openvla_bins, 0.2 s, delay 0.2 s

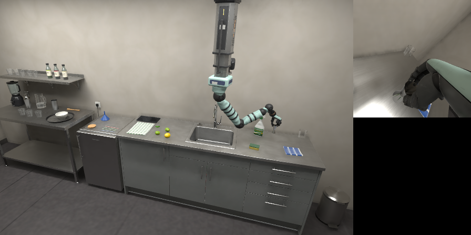R 1020 80 2251, -1 92 39, 99 -5 12, 32, tips 16 21 124, 22 69 125, 5 69 125, -12 43 56, -28 40 51. Base. Camera 1172, 1 -92 -40

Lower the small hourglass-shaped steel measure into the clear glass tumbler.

128 128 128 128 128 128 46 128 128 128 128 128 128 128 128 128 128 128 128 128 128 128 150 90 130
